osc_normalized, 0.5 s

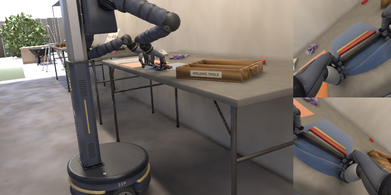R 359 -101 813, 4 7 -100, 100 -3 4, 8, tips 16 39 122, 21 60 124, 4 63 124, -12 60 122, -28 61 109. L 362 91 813, 4 -7 -100, -100 3 -4, 6, tips 16 -39 122, 20 -60 124, 4 -61 124, -13 -59 122, -28 -61 109. Base. Camera -418 -1678 1086, 39 89 -25, 91 -42 -8

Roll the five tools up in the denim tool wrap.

[-0.025, -0.002, 0.000, 0.006, -0.056, -0.012, 0.67, -0.001, -0.026, 0.002, 0.000, 0.013, 0.008, 0.000, -0.001, 0.006, 0.000, 0.000, 0.000, -0.001, -0.006, 0.000, -0.021, 0.004, 0.006, -0.007, -0.059, 0.001, 0.72, -0.004, 0.024, 0.001, 0.006, -0.009, 0.007, 0.000, 0.000, 0.000, 0.000, 0.006, 0.000, 0.006, 0.006, 0.000, 0.000, 0.000, 0.000]
